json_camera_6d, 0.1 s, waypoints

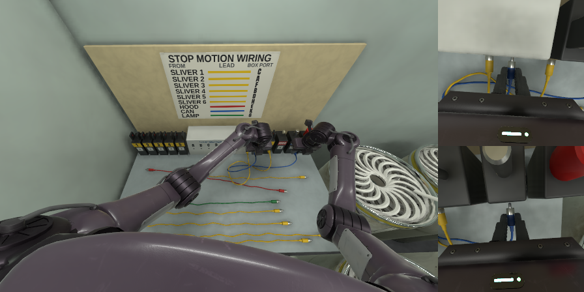R 392 29 752, -1 38 92, 100 -1 1, 13. L 186 31 750, 10 38 92, 99 -8 -8, 13. Base. Head 10 52. Camera 681, 0 -61 -79
{"right": {"position": [0.392, 0.029, 0.752], "rotation": [-0.012, -0.924, 0.381, 1.000, -0.008, 0.014], "gripper": 0.013}, "left": {"position": [0.186, 0.031, 0.750], "rotation": [-0.043, -0.922, 0.385, 0.994, -0.078, -0.075], "gripper": 0.013}, "base": [0.000, 0.000, 0.000], "head": [0.175, 0.906]}

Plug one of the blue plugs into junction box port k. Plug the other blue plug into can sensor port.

{"right": {"position": [0.391, 0.025, 0.756], "rotation": [-0.013, -0.924, 0.381, 1.000, -0.008, 0.014], "gripper": 0.000}, "left": {"position": [0.186, 0.032, 0.749], "rotation": [-0.055, -0.921, 0.385, 0.993, -0.089, -0.072], "gripper": 0.000}, "base": [0.000, 0.000, 0.000], "head": [0.170, 0.908]}
